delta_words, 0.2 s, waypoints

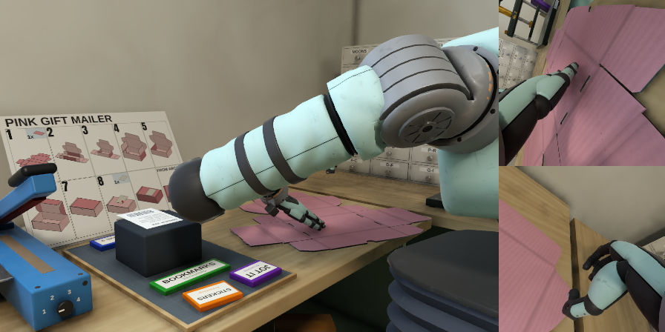R 224 230 1207, -2 100 7, -24 -8 97, 22, tips 13 15 91, 14 63 92, 5 37 62. L 98 328 926, -9 96 26, -91 3 -41, 25, tips 47 -87 63, 21 -119 83, 4 -129 86. Base. Camera 1118, 0 17 98, 100 -1 0

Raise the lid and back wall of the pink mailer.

R away 1 close 1t501500500i500500500m500499500 L right 2 down 5 tipnear 1 tipleft 2 close 2i505503504m501500500 B500500500
